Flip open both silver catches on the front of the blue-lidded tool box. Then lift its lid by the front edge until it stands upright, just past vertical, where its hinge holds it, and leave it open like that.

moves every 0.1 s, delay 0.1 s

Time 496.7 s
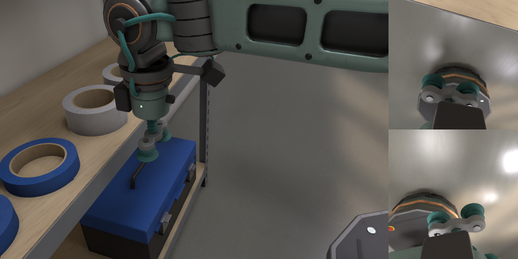C534 R547572455500600500532500595040e612506408 L486571345500600500531500595040e559517305

hold
R498507499500500501500 L501507504500500501500
R495519497501500503500 L503518509501500503500
R491533494502500504500 L505531516501500504500
R488542492502500505500 L506540521502500505500
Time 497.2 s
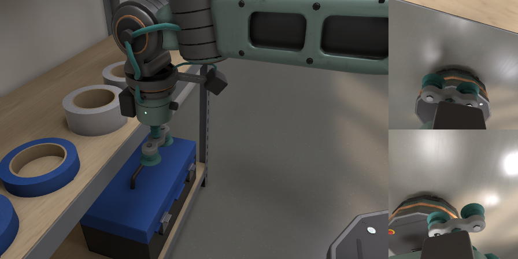C534 R545577454497600500532500595040e611507407 L487576347497600500531501595040e560517305

R485548493502500506500 L505546525502500506500
R484549494502500507500 L505548525502500507500
R483548495502500507500 L505548524503500507500
R481548494502500507500 L505548524503500507500
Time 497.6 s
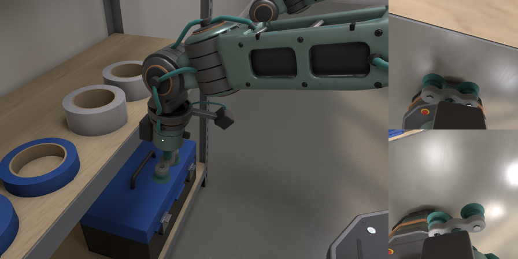C534 R539597451489599503532501595040e603510404 L489595357489599503531501595040e559520310

R480548494503500507500 L504548526503500507500
R481548495503500507500 L503547528502500507500
R479547495502500507500 L503548528502500506500
R477547496502500507500 L503548528503500506500
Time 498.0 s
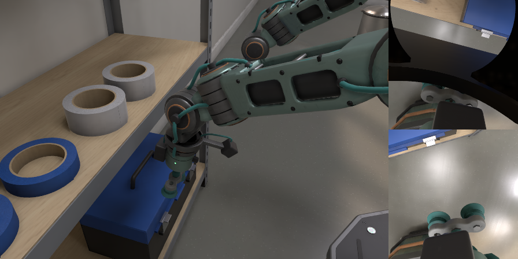C534 R531617449480598507532500595040e592518405 L491615368479598506531501595040e557526318

R476546496502500507500 L502548527503500507500e486528517
R475546496503500507500 L501548527503501507500e481532513
R473546497503500507500 L499547527502500507500e478538512
R471545498502500506500 L496546528502500506500e478544513
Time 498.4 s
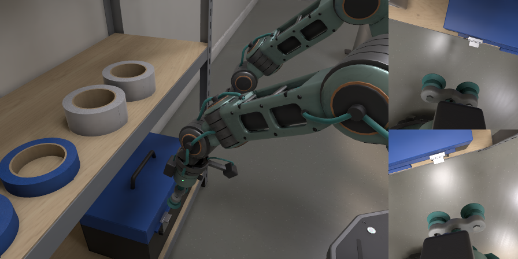C534 R521637447471595510532500595040e581529408 L492636380471595510531500595040e551538326

R472542500501500505500 L495544527501500504500e481548514
R473537500 L494540525e487548516
R477528500 L494531521e492541512
R483519501 L495522515
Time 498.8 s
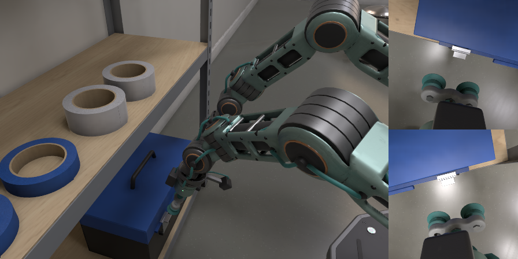C534 R509653447467594511532501595040e571544411 L490653391467594510531500595040e543557332

R490511500 L496513508
R496504500
hold
hold
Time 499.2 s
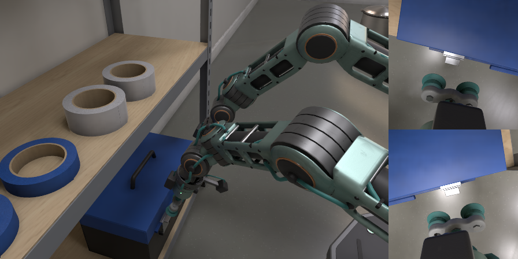C534 R506658447466593511532500595040e568550412 L489658394466594511531500595040e543566335

R499502500 L499502500
R492514502500500499500 L492514502
R486527503499500498500 L486527503500500498500
R487533503499500497500 L487533504
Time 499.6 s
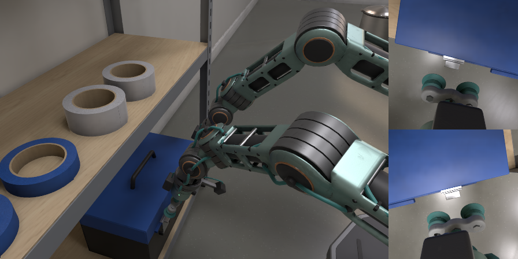C534 R504661448467594511532500595040e567553413 L486661394466594511531500595040e542568336

R492528502 L492528502499500498500
R496523501 L496523501
R499520501500500501500 L498519500500500501500
R503512499502500508500 L503512499503500509500
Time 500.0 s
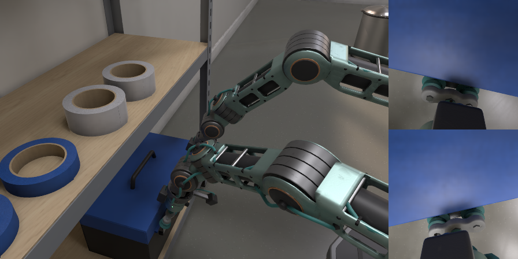C534 R501673449469595510532500595040e563565416 L483673395469595510531500595040e543583339

R509506498505500515500 L509507496505500516500e492486490
R515507495507500519500 L514508495507500519500e489489487
R517512494507500520500 L517512494507500519500e489499487
R515516495507500520500 L515516496507500519500e492512491
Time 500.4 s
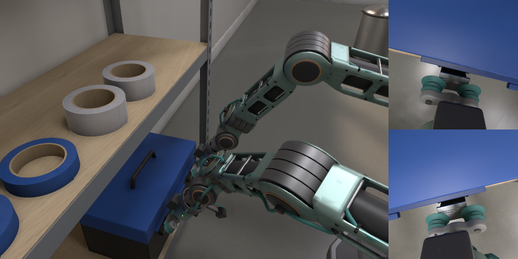C534 R505676447450585516532500595040e563565414 L487677394450585516531500595040e540581336

R511521496507500519500 L512520497506500520500e494526493
R507522498506499519500 L507521499506500520500e496533496
R503523499506499520500 L503521499507500520500e497539494
R499522500507500521500 L499520500507500520500e500541495
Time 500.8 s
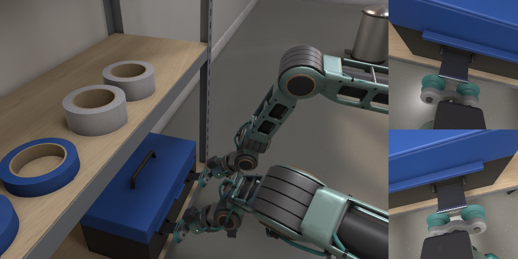C534 R509684446429567523531500595040e561573413 L491685392429566523531500595040e537589333

R496521501507500520500 L496520502507500520500e504544496
R492517503506500520500 L492518503506500520500e508544497
R492514502506500519500 L492516502506500519500e509541496
R504504495504500512500 L505506497504500512500e501523492
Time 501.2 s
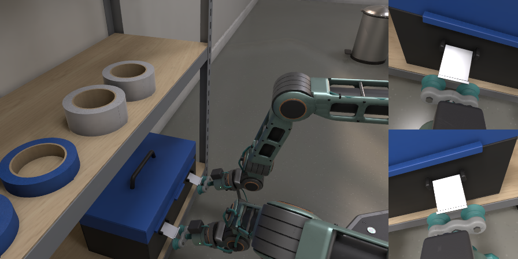C534 R506693447413541528531501595040e561590417 L489693393413541528531500595040e539607331

R516492486 L521494490e491501487
R512483472501500502500 L530482480500500499500e480486478
R500482461501500502500 L532477472498500495500
R487481455501500502500 L528471467497500491500
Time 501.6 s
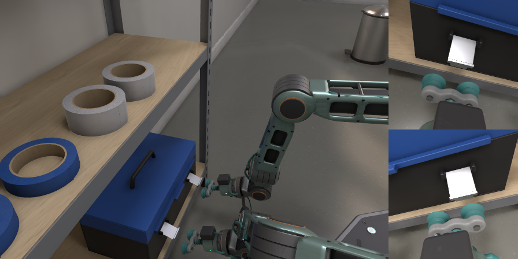C534 R510689439410534529531500595040e561592418 L498690387412537529531500595040e536610326

R478482457501500502500 L522469467497500490500
R473487465501500503500 L516474472498500492500
R475492475 L511481479498500495500
R484496486 L505490488
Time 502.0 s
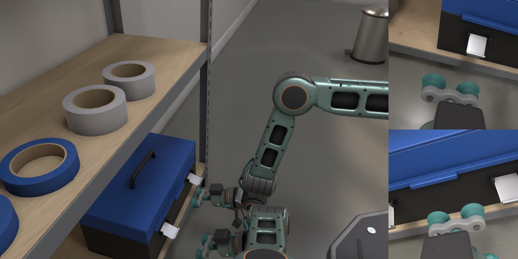C534 R501683423409530530531500595040e561588419 L507679375417548528532499595040e526607308

R494498494500500501500
hold
hold
R489500505 L501500500500500499500
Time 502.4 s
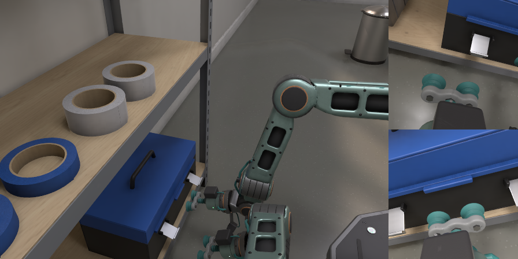C534 R498682420409529530532500595040e561589418 L507677373417549527531500595040e525608304

R479499508
R478497507
R484494506
R490490503
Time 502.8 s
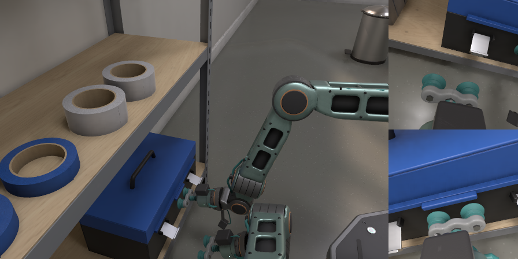C534 R491682423409529530531500595040e560590416 L508677373418550527531500595040e525608304

R494484501
R496473500
R495461501501500501500e502467501
R491454503501500502500e503463499
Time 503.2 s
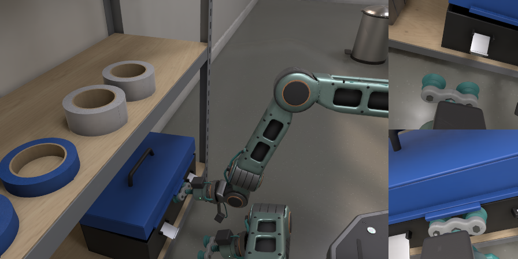C534 R489673423409529530531500595040e561584416 L507677373418550527531500595040e525608304

R485450505501500502500
R480448507501500503500
R476450509501500503500
R472456509501500504500
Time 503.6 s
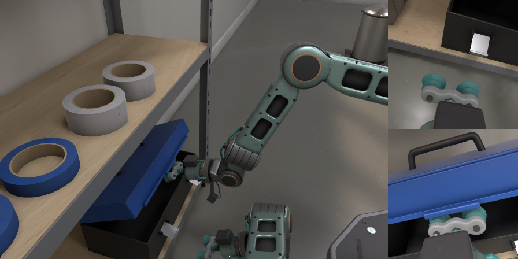C534 R482653425408526530531500595040e562569416 L508677373418550527531500595040e525608304

R468459510501500505500
R465464511501500505500
R464469512502500504500
R464474511502500504500
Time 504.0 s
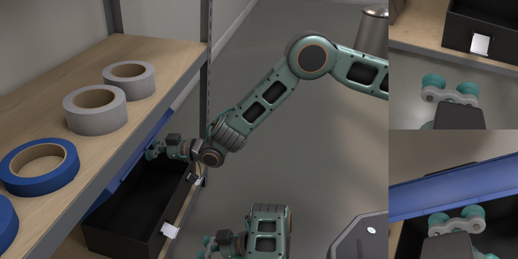C534 R468637430407519531532500595040e564563415 L508677373418550527531500595040e525608304

R465478511501500504500
R468484510501500504500
R471488510501500503500
R473492509501500503500
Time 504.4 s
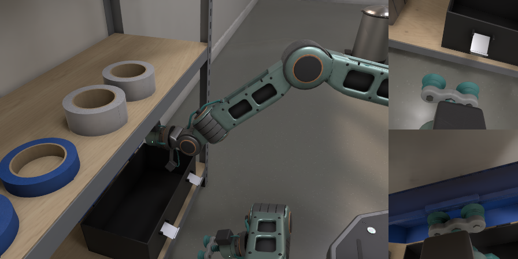C534 R454629434406513531532500595040e562568414 L508677373418550527531500595040e525608304

R475494508
R479496507
R483497506
R491499504
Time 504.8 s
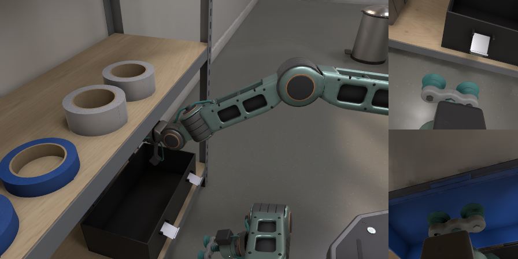C534 R444626438406511531532500595040e560578413 L508677373418550527531500595040e525608304

R497501501
R500500500500500501500
hold
hold
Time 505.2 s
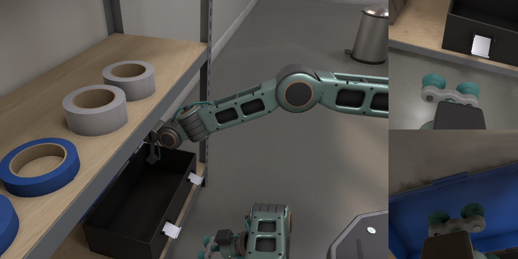C534 R442626439406511531532500595040e560582412 L508677373418550527531500595040e525608304

R512501497500500499500
R525502493500500498500
R537501490499500498500
R544503489499500497500
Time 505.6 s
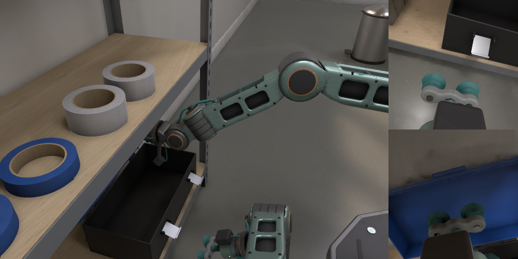C534 R449626437406512531531500595040e561575413 L508677373418550527531500595040e525608304

R548504489499500497500
R548505491499500497500
R547506492499500496500
R547506492499500496500
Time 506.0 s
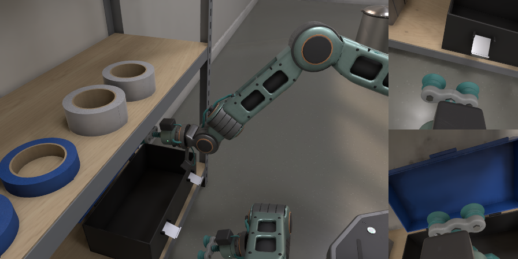C534 R469628432406517531531500595040e565558415 L508677373418550527531500595040e525608304

R547506493499500497500
R548507495499500497500
R545506496499500497500
R540504497499500497500
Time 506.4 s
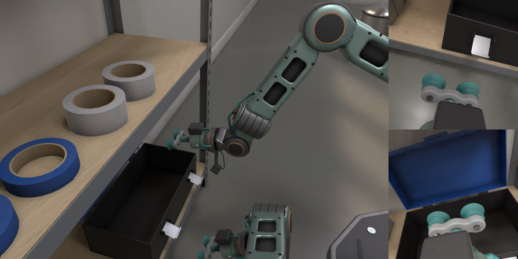C534 R488631430407521530531500595040e570548418 L508677373418550527531500595040e525608304

R531504497
R522504498500500499500
R511502499500500499500
R504500500
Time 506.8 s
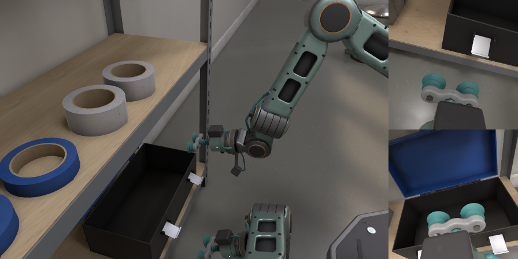C534 R500632429408524530531500595040e573544421 L508677373418550527531500595040e525608304

hold
hold
hold
hold
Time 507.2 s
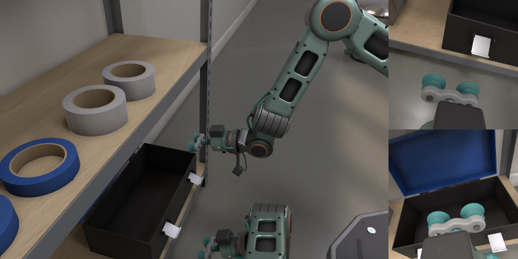C534 R501632429408524530531500595040e573544421 L508677373418550527531500595040e525608304

hold
hold
hold
hold
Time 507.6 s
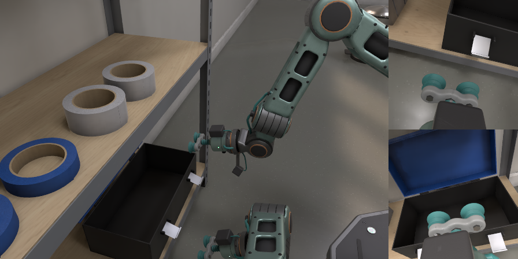C534 R501632429408524530531500595040e573544421 L508677373418550527531500595040e525608304

done
